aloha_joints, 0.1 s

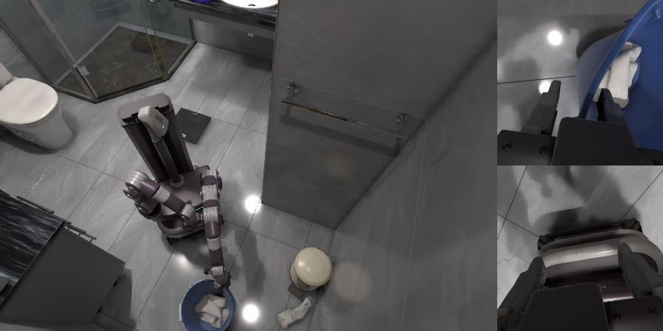R joints -42 -5 20 110 0 55 42, 286 14 388, 0 0 -100, 0 -100 0, 94. L joints -15 59 -3 72 -4 38 50, 619 51 220, 24 -2 -97, 52 -84 15, 50. Torso joints 13. Camera 878 92 1950, -46 19 -87, 39 92 0
[-0.257, 1.034, -0.058, 1.259, -0.066, 0.667, 0.866, 0.53, -0.734, -0.080, 0.342, 1.919, -0.002, 0.960, 0.735, 1.00, 0.013]

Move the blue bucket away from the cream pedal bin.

[-0.257, 1.036, -0.059, 1.256, -0.065, 0.669, 0.866, 0.35, -0.734, -0.080, 0.342, 1.919, -0.002, 0.960, 0.735, 1.00, 0.013]
